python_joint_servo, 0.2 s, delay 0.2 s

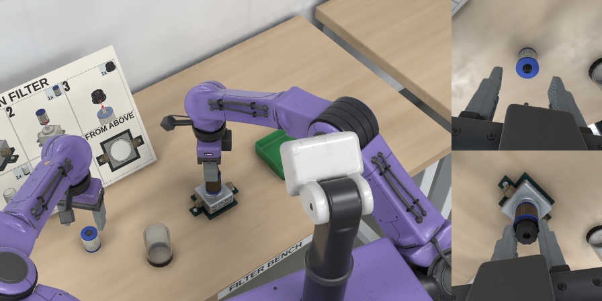R joints 139 -17 18 74 20 -72 160, 554 -26 115, 0 0 -100, -91 42 -1, 30. L joints 125 43 47 91 -39 -88 26, 551 266 97, 0 0 -100, -57 -82 0, 62. Torso joints 655. Base. Camera -369 321 1300, 61 -25 -75, -40 -92 -2
right.servo_j([2.420, -0.295, 0.317, 1.300, 0.345, -1.258, 2.788])
right.gripper.move(0.030)
left.servo_j([2.182, 0.751, 0.826, 1.584, -0.676, -1.540, 0.451])
left.gripper.move(0.062)
torso.move(0.655)
base.move(0.000, 0.000, 0.000)

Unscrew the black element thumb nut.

right.servo_j([2.371, -0.179, 0.455, 1.296, 0.139, -1.283, 2.205])
right.gripper.move(0.000)
left.servo_j([2.182, 0.751, 0.826, 1.583, -0.675, -1.541, 0.450])
